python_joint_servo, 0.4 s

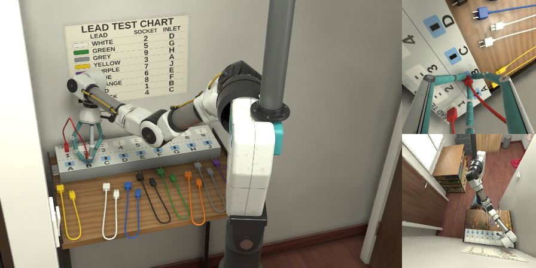R joints 38 25 27 56 16 -104 -83, 534 -571 883, 9 26 -96, 62 74 26, 18, tips 0 -15 197, 12 7 198, -13 10 198. Torso joints 518. Base. Camera 132 1085 2116, 0 -83 -56, -100 -2 3
arm.servo_j([0.658, 0.434, 0.474, 0.979, 0.288, -1.813, -1.457])
arm.gripper.move(0.018)
arm.move_thumb(0.000, -0.015, 0.197)
arm.move_index(0.012, 0.007, 0.198)
arm.move_middle(-0.013, 0.010, 0.198)
torso.move(0.518)
base.move(0.000, 0.000, 0.000)

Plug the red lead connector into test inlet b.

arm.servo_j([0.660, 0.435, 0.473, 0.975, 0.289, -1.812, -1.458])
arm.gripper.move(0.038)
arm.move_thumb(0.000, -0.032, 0.201)
arm.move_index(0.019, 0.011, 0.200)
arm.move_middle(-0.020, 0.012, 0.200)
